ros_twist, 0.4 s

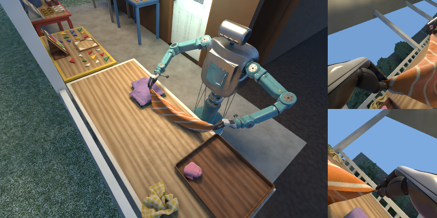R 658 -255 972, 66 28 -70, 64 27 72, 0, tips 15 49 123, 23 52 126, 5 44 122. L 532 357 992, 63 -34 -70, -61 33 -72, 0, tips 12 -38 125, 21 -48 125, 9 -50 127. Base. Camera 1230 641 1970, -40 -49 -77, -80 60 4

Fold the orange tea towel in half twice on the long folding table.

right_twist: {linear: {x: 0.029, y: 0.099, z: -0.055}, angular: {x: -0.03, y: 0.08, z: 0.00}}
right_gripper: {position: 0.000}
right_thumb: {thumb_x: 0.000, thumb_y: 0.000, thumb_z: 0.000}
right_index: {index_x: 0.000, index_y: 0.000, index_z: 0.000}
right_middle: {middle_x: 0.000, middle_y: 0.000, middle_z: 0.000}
left_twist: {linear: {x: 0.017, y: -0.016, z: -0.018}, angular: {x: 0.00, y: 0.00, z: 0.00}}
left_gripper: {position: 0.000}
left_thumb: {thumb_x: 0.000, thumb_y: 0.000, thumb_z: 0.000}
left_index: {index_x: 0.000, index_y: 0.000, index_z: 0.000}
left_middle: {middle_x: 0.000, middle_y: 0.000, middle_z: 0.000}
cmd_vel: {linear: {x: 0.000, y: 0.000}, angular: {z: 0.000}}
